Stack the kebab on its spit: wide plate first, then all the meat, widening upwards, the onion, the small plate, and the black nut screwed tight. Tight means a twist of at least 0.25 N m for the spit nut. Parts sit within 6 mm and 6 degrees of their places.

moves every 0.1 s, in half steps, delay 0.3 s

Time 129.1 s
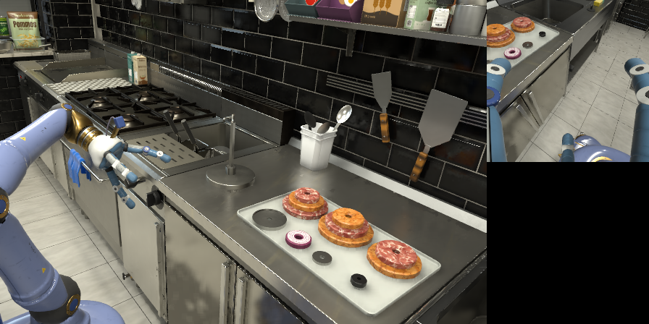C525 R447609454581545463445539426142t500418647i571541647m429541647e389596399

hold
R500498500
R500490500e500490500
R500482500e500480500
R500472500e500470500
R500464500e500464500
R500456500e500458500
R500450500e499456502
R500448500e501456503
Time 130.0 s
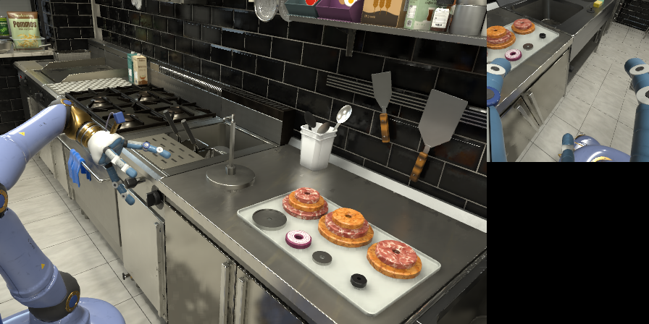C525 R447604454581545463445539426142t500418647i571541647m429541647e389591399

R500450500e502458501
R500458500e500458500
R500460500e500458500
R500458500e500458500
R503460499e500458500
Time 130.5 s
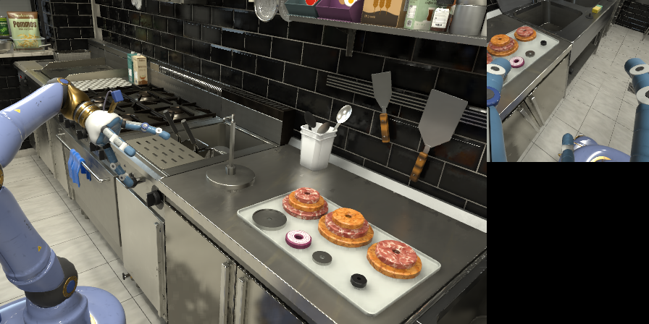C525 R447591454581545463445539426142t500418647i571541647m429541647e389579399

R500458500e500458500
R500458500e500458500
R500456500e500458500
R500458500e500458500
R500460500e500458500
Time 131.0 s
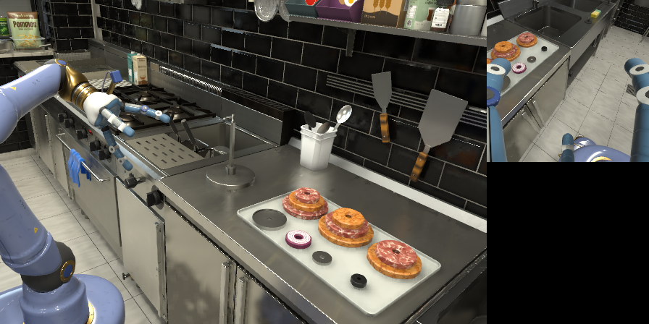C525 R447580454581545463445539426142t500418647i571541647m429541647e389568399

R500458500e500458500
R501458498e500458500
R500456500e500458500
R500456500e500458500
R500460500e500458500
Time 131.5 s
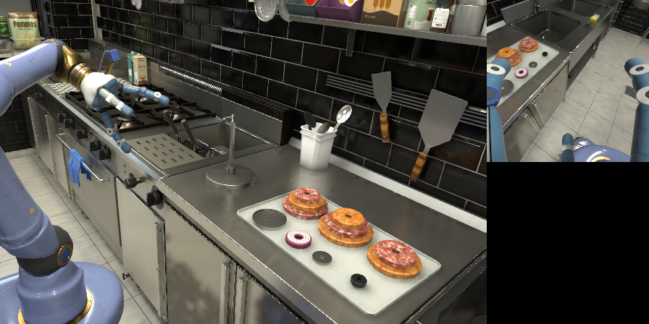C525 R447569454581545463445539426142t500418647i571541647m429541647e389557399

R500460500e500458500
R500458500e500458500
R502458501e500458500
R502456501e500458500
R500460500e500458500
